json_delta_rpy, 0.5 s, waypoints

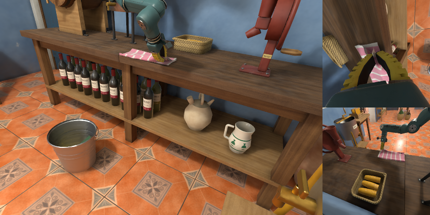R 300 165 731, -31 53 -79, 39 -68 -62, 2. Base. Camera 1064 -292 980, -73 45 -51, 49 87 7

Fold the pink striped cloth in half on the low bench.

{"arm": {"position": {"x": 4.9, "y": -0.8, "z": -10.7}, "rotation": {"roll": 1.5, "pitch": 0.6, "yaw": 0.0}, "grip": 0.05}, "base": {"forward": -0.2, "left": 0.0, "turn_left": 0.0}}
